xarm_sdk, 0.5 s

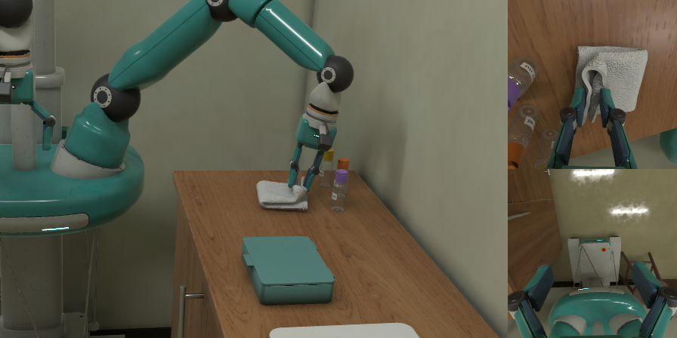R 548 7 989, 0 0 -100, 0 -100 0, 96. L 334 557 845, -3 -21 -98, -16 -96 21, 20. Camera 1884 99 1458, -91 21 -35, 20 98 7
right.set_servo_cartesian([548.0, 7.4, 989.1, -180.0, 0.1, 0.0])
right.set_gripper_position(850)
left.set_servo_cartesian([334.1, 556.6, 844.7, 168.0, -0.4, -9.5])
left.set_gripper_position(173)

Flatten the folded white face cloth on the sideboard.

left.set_servo_cartesian([359.7, 549.7, 875.5, 175.8, -0.5, -9.5])
